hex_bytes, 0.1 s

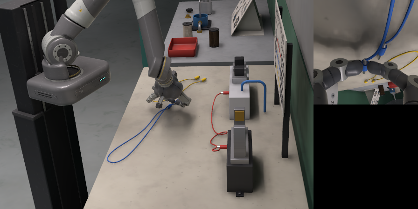R 4 923 1852, 18 81 56, -85 -15 50, 6, tips 0 -17 158, 30 111 168, 0 12 160, -30 115 165. Base. Camera 962, -4 45 89, 100 8 0

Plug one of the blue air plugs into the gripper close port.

7C38147AA800800800FFF80080D8008008008008007F37F3800800800800800800
